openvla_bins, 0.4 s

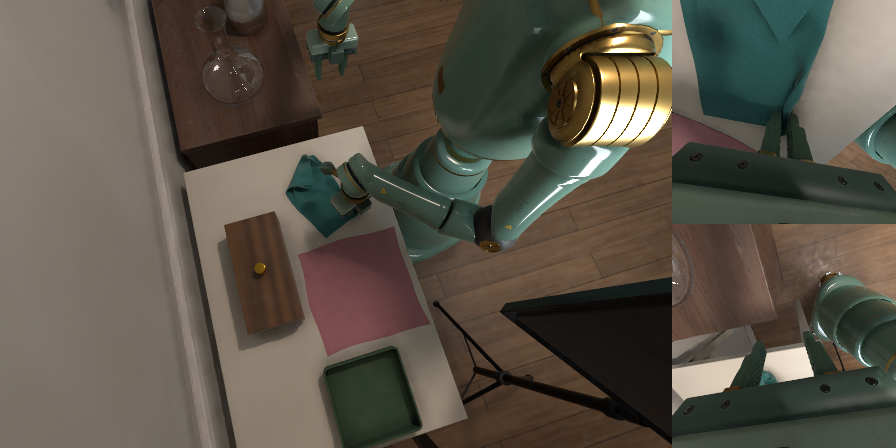R -15 -388 924, -6 30 95, 96 -25 14, 50. L 43 -41 953, -1 29 96, 79 -58 18, 9. Base. Camera 1738, 0 -28 -96

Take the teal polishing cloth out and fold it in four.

128 128 128 128 128 128 117 128 124 118 128 128 128 11 128 128 128
